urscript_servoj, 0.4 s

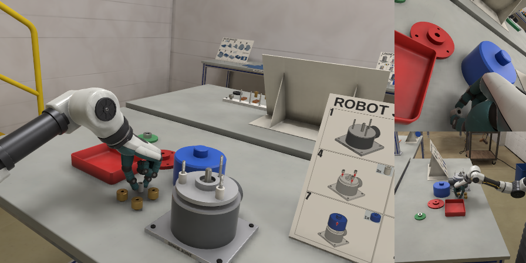R joints 21 29 93 19 -76 16, 537 -429 22, 0 0 -100, 96 -27 0, 2, tips 15 36 124, 16 60 125, 7 44 63, -10 42 56, -22 42 51. Torso joints 335. Base. Camera 79 -900 387, 77 54 -33, 60 -80 8
servoj([0.3676, 0.5146, 1.6288, 0.3330, -1.3237, 0.2875])
rq_move(251)
set_thumb([0.015, 0.036, 0.124])
set_index([0.016, 0.060, 0.125])
set_middle([0.007, 0.044, 0.063])
set_ring([-0.010, 0.042, 0.056])
set_little([-0.022, 0.042, 0.051])
set_torso([0.335])
set_base([0.000, 0.000, 0.0000])

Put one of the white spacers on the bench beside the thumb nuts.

servoj([0.3672, 0.5050, 1.6220, 0.3239, -1.3163, 0.2850])
rq_move(255)
set_thumb([0.016, 0.043, 0.122])
set_index([0.016, 0.053, 0.123])
set_ring([-0.010, 0.041, 0.057])
set_little([-0.021, 0.042, 0.051])
set_base([0.000, 0.000, -0.0005])
